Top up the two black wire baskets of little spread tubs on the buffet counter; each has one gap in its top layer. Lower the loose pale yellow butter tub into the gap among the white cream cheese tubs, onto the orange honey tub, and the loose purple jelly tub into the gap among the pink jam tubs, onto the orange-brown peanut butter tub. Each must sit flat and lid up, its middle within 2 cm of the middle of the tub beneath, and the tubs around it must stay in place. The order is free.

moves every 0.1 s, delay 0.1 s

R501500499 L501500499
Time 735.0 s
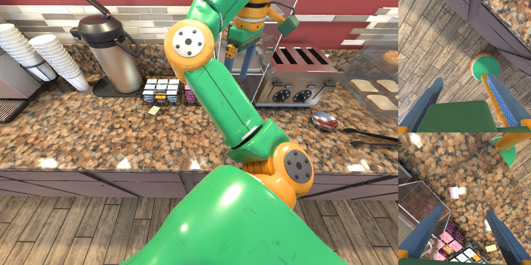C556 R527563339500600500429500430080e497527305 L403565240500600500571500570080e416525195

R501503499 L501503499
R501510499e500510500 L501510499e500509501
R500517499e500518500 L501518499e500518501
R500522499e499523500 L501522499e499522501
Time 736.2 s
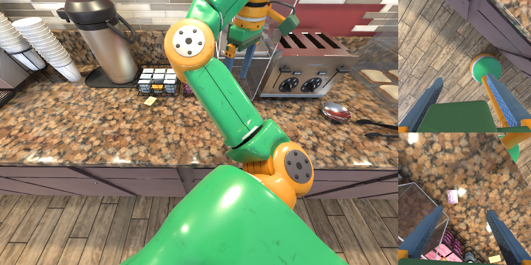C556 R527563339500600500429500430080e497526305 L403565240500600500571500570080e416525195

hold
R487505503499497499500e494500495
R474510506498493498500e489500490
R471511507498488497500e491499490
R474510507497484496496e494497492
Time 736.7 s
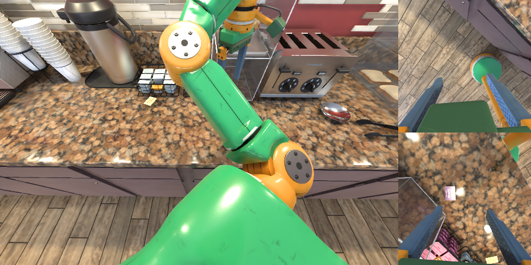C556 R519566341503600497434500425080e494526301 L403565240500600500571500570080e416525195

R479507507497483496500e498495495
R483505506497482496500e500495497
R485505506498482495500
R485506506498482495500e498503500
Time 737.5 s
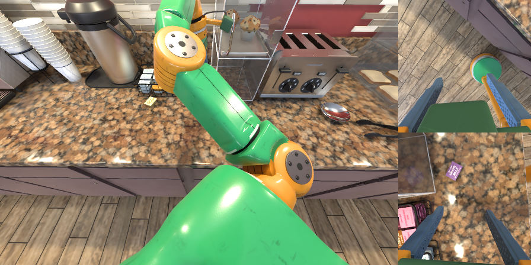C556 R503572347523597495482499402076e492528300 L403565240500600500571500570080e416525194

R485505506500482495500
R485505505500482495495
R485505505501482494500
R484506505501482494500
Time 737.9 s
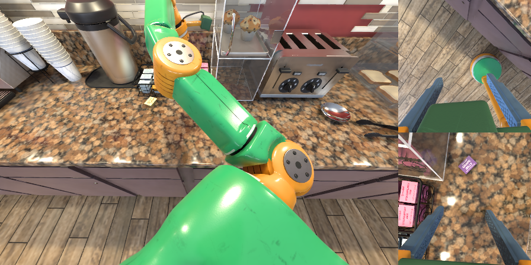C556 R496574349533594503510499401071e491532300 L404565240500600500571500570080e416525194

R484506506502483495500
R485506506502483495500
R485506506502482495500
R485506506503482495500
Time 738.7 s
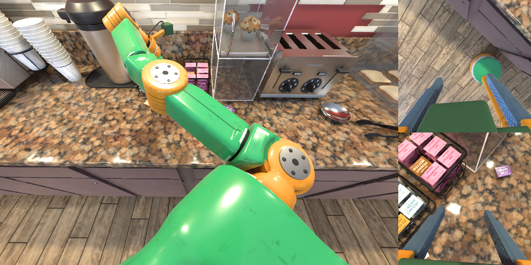C556 R481579355541586530560499420071e485538296 L404565240500600500571500570080e416525194

R492503503503490498500
Re498508500
R502500499
Re501510506
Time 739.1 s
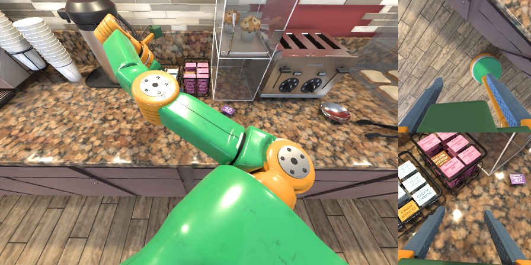C556 R477579357540584538570499428071e483540294 L404565240501600500571499570080e416525195

hold
Re502509507
hold
Re504507509
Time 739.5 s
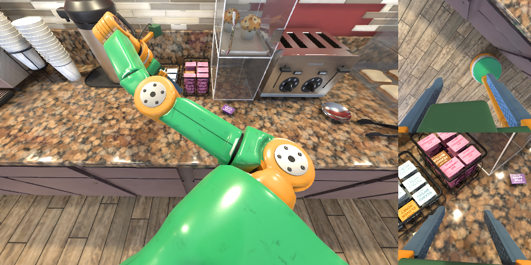C556 R477579356540584538570499428071e484544296 L404564240501600500571499570080e416524195

Re504507509
Re507509513
Re506506511
Re506505511
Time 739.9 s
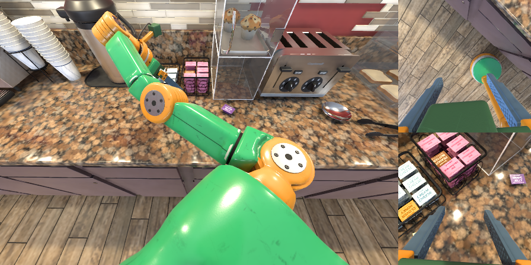C556 R477579356539584538570499428071e485545297 L404564240501600500571499570080e416524195

Re508506513
R499503500500496499495 Le499498501
R491504503502489498500
R485506505505484496500e497517494
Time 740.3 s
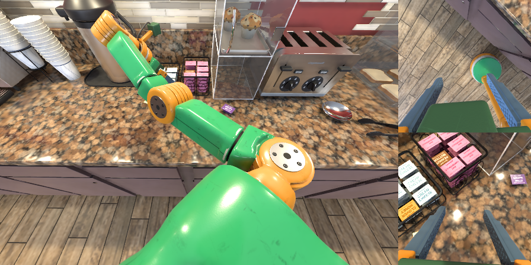C556 R475580357538583540573499432066e486550299 L404565240500600500571500570080e416524194

R483506505506482496500
R483506506505482497500
R483506506505482498500
R483506506506482498494
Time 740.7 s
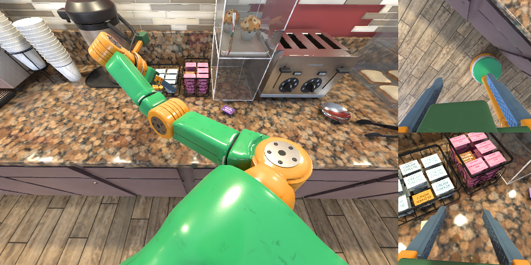C556 R467583360530577556588499453066e485559296 L404565240501600500571499570080e416525195

R482506506507482498500
R479507506506482498500
R476508506506482499500
R473509507506485500500
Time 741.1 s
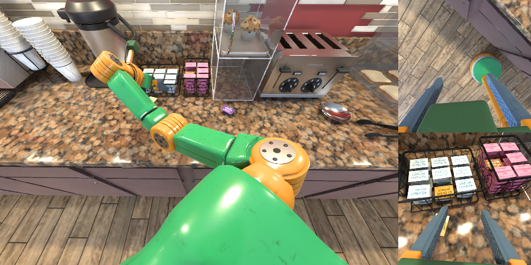C556 R458586363516571569598499479060e485566292 L404565240501600500571499570080e416525195

R471509509504489500500
R478507507502493500500
R491504502
R499501500
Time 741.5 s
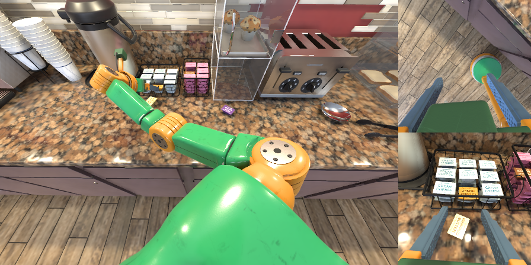C556 R447589366507567574600498493060e484563293 L404565240501600500571499570080e416525194

hold
hold
R503512500
R503524501
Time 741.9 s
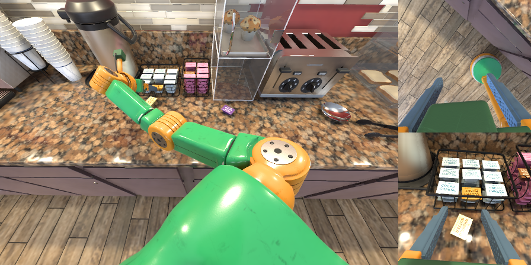C556 R447590366506567574600499493060e484563293 L404565240501600500571499570080e416525195

R502526501
R501523500
R501518500
R502512499
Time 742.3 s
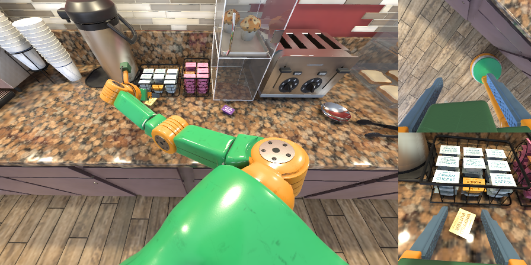C556 R447601366506567574600498493060e485566293 L404565240501600500571499570080e416525194

R502506499
hold
hold
hold
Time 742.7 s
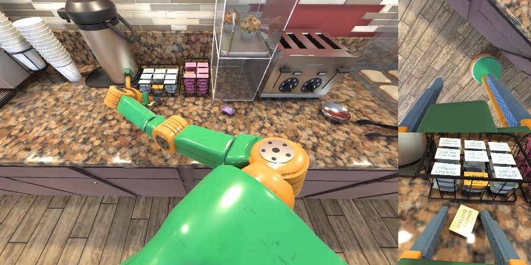C556 R446604367506567574600499493060e485566293 L404565240501600500571499570080e416525194

hold
R503499499500500501473
hold
R503500499500500500500
hold
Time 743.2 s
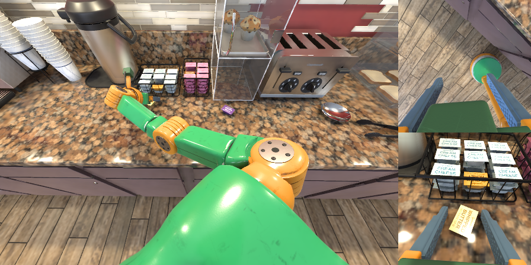C556 R446603367505567574600499493060e485567293 L404565240501600500571499570080e416525194

hold
hold
hold
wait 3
R504499499
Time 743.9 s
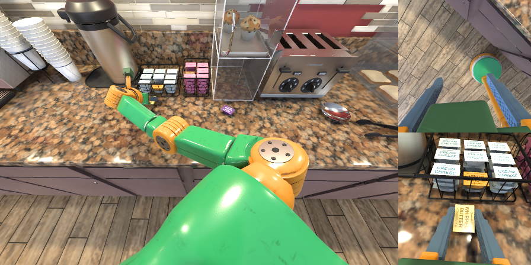C556 R446603367506567574600499493034e485567293 L404565240501600500571499570080e416525195

hold
hold
hold
R503487498
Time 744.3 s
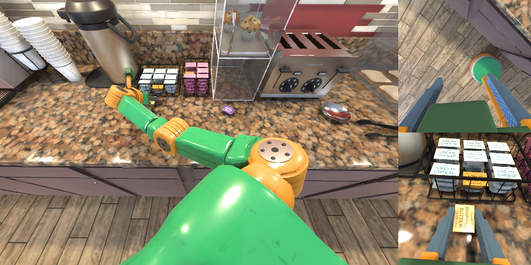C556 R447603367505567574600499493034e485567293 L404565240501600500571499570080e416525194

R502474498500499500500e500495503
R502464498500497500500
R503458501500494500500
R505460511500490500500
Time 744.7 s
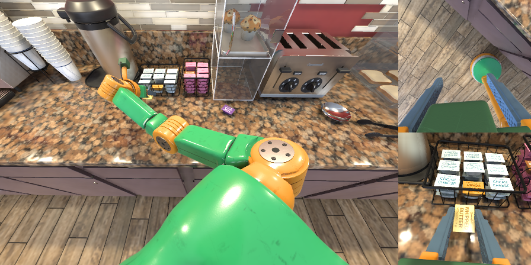C556 R447591366503567574600499497034e485565293 L404565240501600500571499570080e416525195

R509467523500488500500
R512481533501488500500
R513495536501490500500
R510506530501494500500
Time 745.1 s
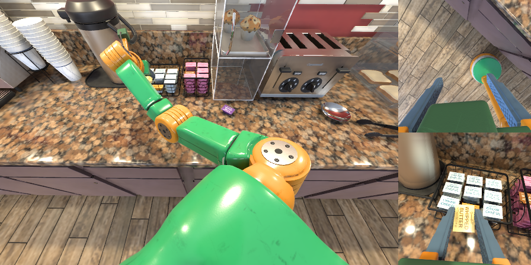C556 R450579377490567573599499514034e489560301 L404565240501600500571499570080e416525195

R506511520
R503507509
hold
R502500498
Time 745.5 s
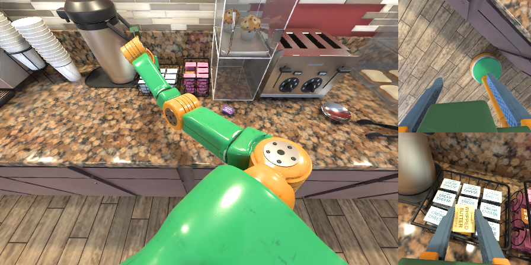C556 R452582385487567573598499518034e491558304 L404565240501600500571500570080e416525194

hold
hold
R502510502
R501519503
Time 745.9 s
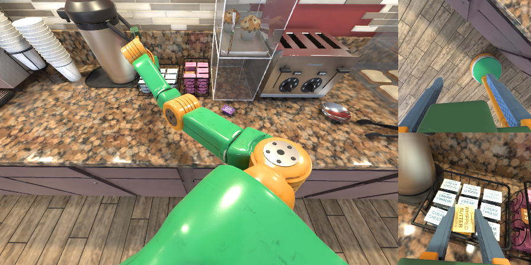C556 R452583385487566574598499518034e491559304 L404565240501600500571499570080e416525194

R501520502
R501518500
R501514498
R501511498
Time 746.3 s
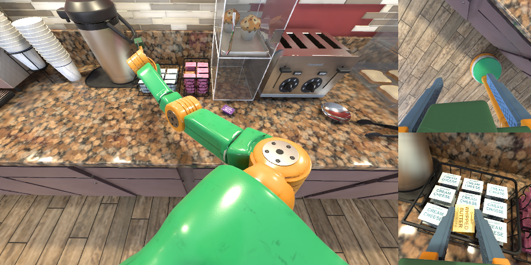C556 R451592386488567574598499518034e492561304 L404565240501600500571500570080e416525194

R502508498
R502504498
R502503498
hold
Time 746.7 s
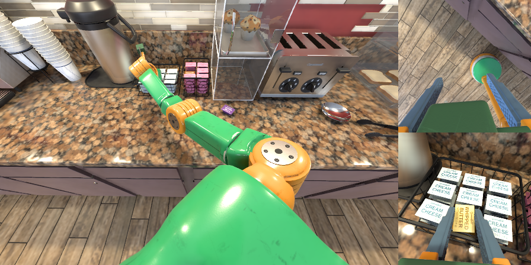C556 R451594386487566574598499518034e492562304 L404565240501600500571499570080e416525195

hold
R502500499500500500500
hold
hold
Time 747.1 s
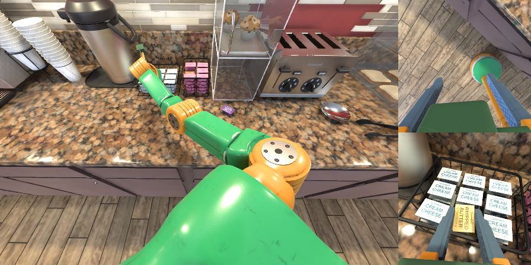C556 R451594386487566574598499518034e492562304 L403565240501600500571499570080e416525195

hold
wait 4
R502500499500500500505
hold
hold
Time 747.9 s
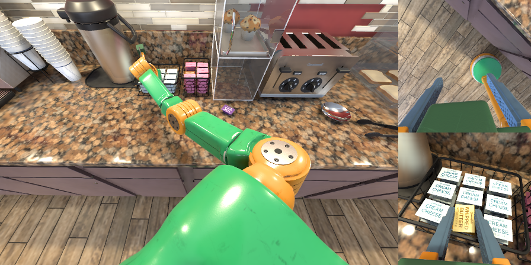C556 R451594386487566574598499518039e492562304 L404565240501600500571499570080e416525195

R502497499
R502493498499500500500
R502487498
R502480498
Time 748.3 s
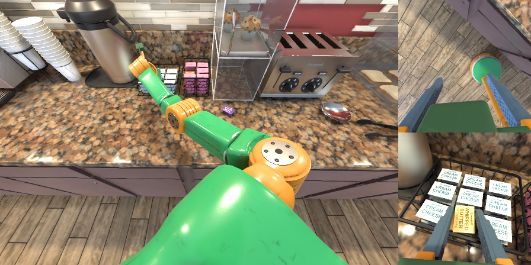C556 R451592386487567573598499518039e492560304 L404565240501600500571500570080e416525194

R504473497500499500500
R507466495
R515468492500499500500
R525476487500497500500e497516493
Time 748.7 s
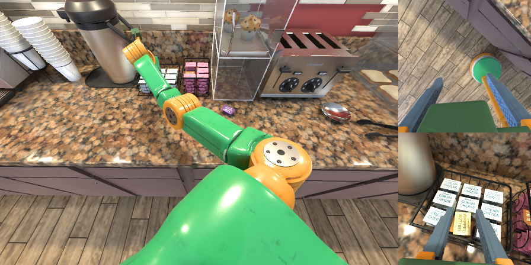C556 R453579385486567573598499519039e491559304 L404565240501600500571499570080e416525194

R533485483500495500500
R540493479499492499500e501525491
R544499477498489499505e502521491
R547502476498488498500e501514492
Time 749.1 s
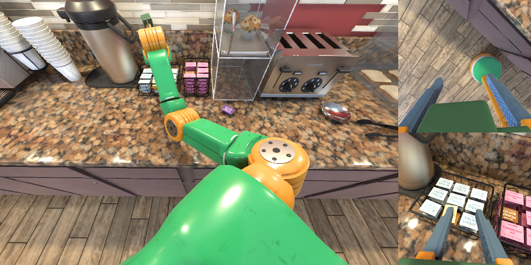C556 R467573377478567571595500530039e491570299 L404565240501600500571499570080e416524195

R547503476498488498500e498505494
R546504475498488498500e498496500
R546503475498488498508e498487506
R546502477498488497500e490464506
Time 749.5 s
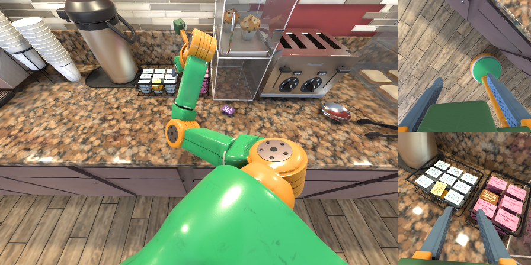C556 R487574366465567565587499548052e490569298 L403565240501600500571499570080e416525195

R545501476497488497500
R544502474496487497500
R544502475497487497500
R546502480497486497500
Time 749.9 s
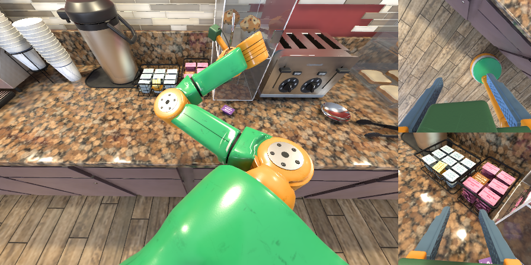C556 R507574356453569556576499565052e491543305 L403565240501600500571499570080e416525195

R546508487497487497500e544458523
R540523493497489498500e543475519
R532533497498492498500e537489515
R525532498499496498500e530495511
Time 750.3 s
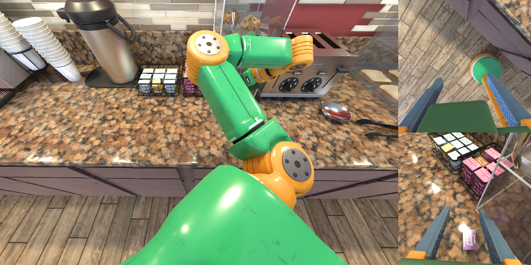C556 R524581351444570545563500578052e510530314 L403565240501600500571499570080e415525195

R518525498499498497500e521497506
R510513498
hold
R501500498500501499500
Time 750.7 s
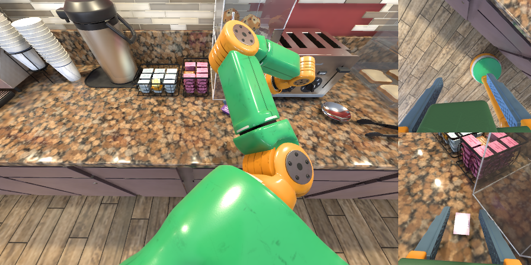C556 R530589351444572542560500580052e516530316 L403565240501600500571500570080e415525195

R500500499
R500504499e501498500
R501515498e506498501
R501523497
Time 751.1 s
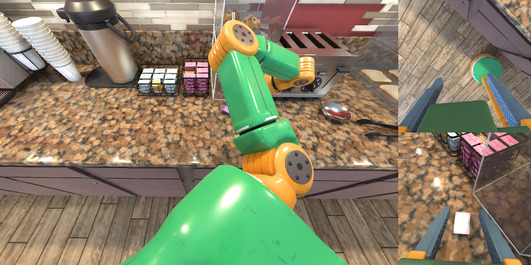C556 R530591351445572543560499580052e517530316 L403565241500600500571500570080e416525195

R501524498
R501522498
R501516498
R500510498
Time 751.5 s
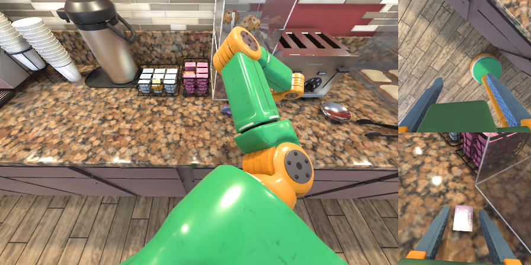C556 R530601351445571543560499580052e519534318 L403565240500600500571500570080e416525195

hold
hold
R501500499
hold
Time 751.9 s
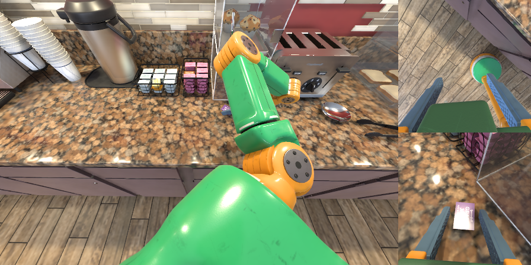C556 R530603351445572543561499580052e520535318 L403565240500600500571500570080e416525195

R500500499500500500481
hold
hold
R501499499500500500497
hold
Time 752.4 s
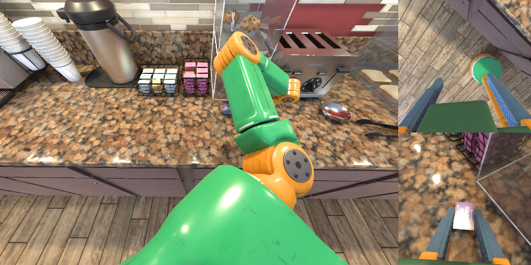C556 R530603350445572542561499580034e520535318 L403565240500600500571500570080e416525195

hold
R500500499500500500496
R500500499500500500509
hold
hold
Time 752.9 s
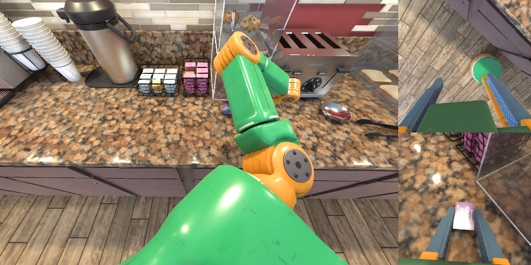C556 R530603351445572542561499580034e519535318 L403565240500600500571500570080e416525195

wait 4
R499500498
R498500498
hold
hold
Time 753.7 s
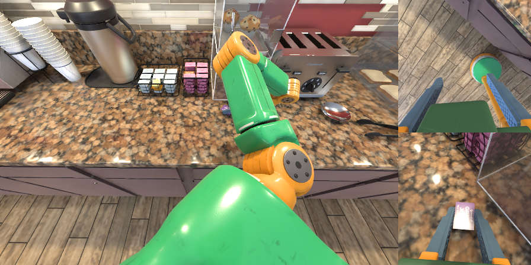C556 R530603350445572542561499580034e519535318 L403565240500600500571500570080e416525195

hold
hold
Re497504501
Re494510501
R500497499
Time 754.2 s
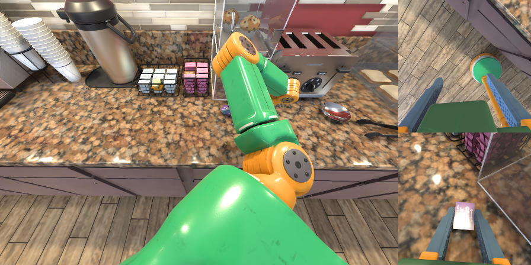C556 R530604350445572542561499580034e518537318 L403565240500600500571500570080e416525195

R498486498501501500500
R495473498501502500500e492479492
R492463499500506501500
R490457500500510501500e479470479
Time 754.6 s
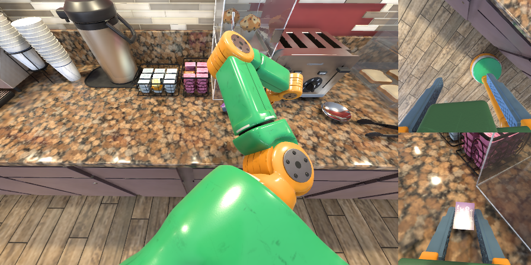C556 R528595350447572544563499578034e513529315 L403565240500600500571500570080e415525194

R487457500500513501500
R483462501500516501500
R476471502501517501500
R471480504501516501500
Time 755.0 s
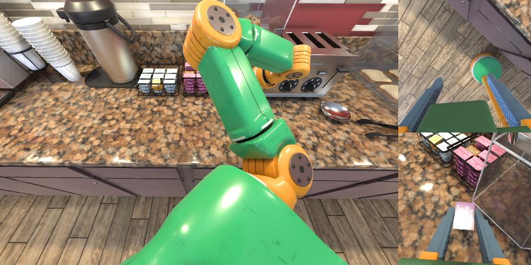C556 R522578351458572555579499562034e497521301 L403565241500600500571500570080e416525195

R473490509500514501500
R477498513500512501500e473519479
R483500516501512501500e474543491
R486499515501510501500e479569504
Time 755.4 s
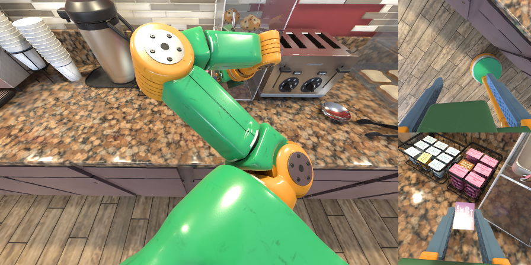C556 R511574356471572563590499543034e484531291 L403565241500600500571500570080e416525195

R485501513501507501500e489563505
R485502512501506501500e497542501 Le500500500
R487501512501506501500e500529499
R486500517501509500500e500523497
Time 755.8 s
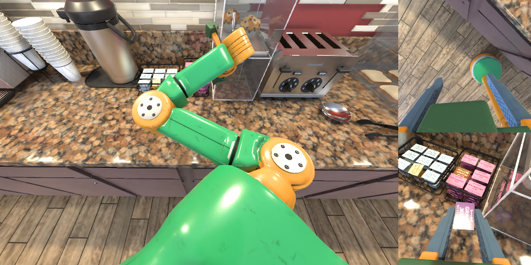C556 R504574361479572566595499532034e481552292 L403565240500600500571500570080e416524194

R482499526501513500500e502520500
R479499534501516501500e506518507
R481499540501516501500e513514517
R486500543502514501500e517506524
